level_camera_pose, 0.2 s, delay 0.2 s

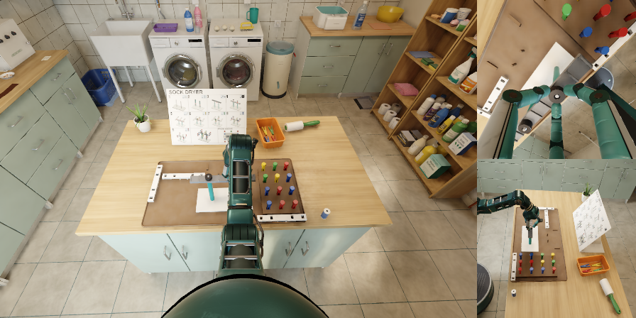R -9 677 511, 0 100 0, 19 0 -98, 28, tips 0 -21 152, 19 11 153, -20 12 153. Base. Head 5 49. Camera 1735, 0 75 66, 100 0 0
R498669378500600500519500402028t500500500i500500500m500500500 B500500500 E500500

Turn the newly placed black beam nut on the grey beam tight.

R498669378500600500523500403037t500495500i504503500m497501500
